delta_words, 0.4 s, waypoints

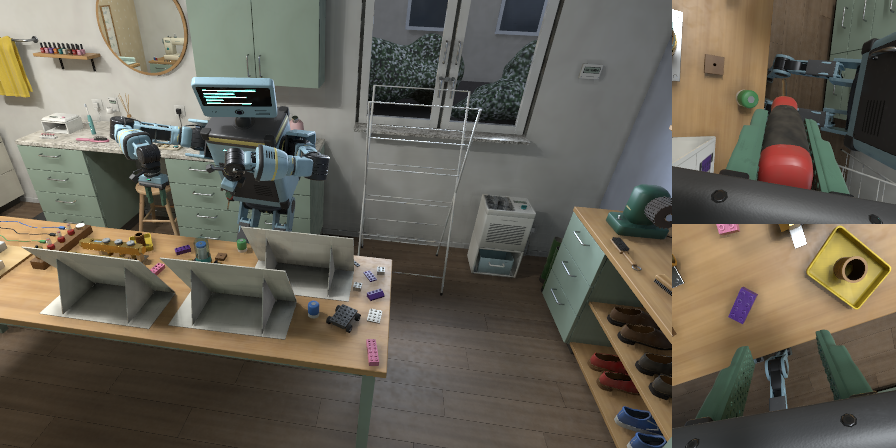R -731 821 1508, -1 100 -6, -96 1 28, 54. L -394 725 1428, -26 83 49, 25 -43 87, 29. Base. Camera 1057, 2 52 86, 100 -3 0

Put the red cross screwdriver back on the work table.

R right 51 up 49 near 1 tipnear 1 ccw 14 tipleft 1 close 2 L left 22 down 9 near 2 tipaway 10 ccw 11 tipleft 2 close 29
